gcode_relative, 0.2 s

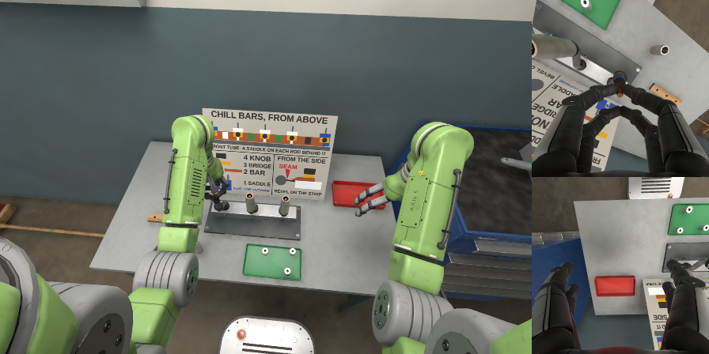R 438 -291 1042, 0 0 -100, 0 100 0, 126, tips 18 -74 147, 18 74 147, -18 74 147, -18 -74 147. L 488 207 981, 0 0 -100, -50 87 0, 6, tips 18 10 146, 18 -12 145, -18 -4 145, -18 5 145. Base. Head 5 55. Camera 103 6 1634, 57 5 -82, 9 -100 0

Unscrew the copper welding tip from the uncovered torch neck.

T2 G91 G1 X0.0 Y0.0 Z0.0 A0.0 B0.0 C0.0 S0.0
T2 M100 (thumb) -0.8 19.6 15.0
T2 M100 (index) 0.5 -25.3 21.5
T2 M100 (middle) 0.0 -24.0 25.4
T2 M100 (ring) 0.0 24.3 24.5
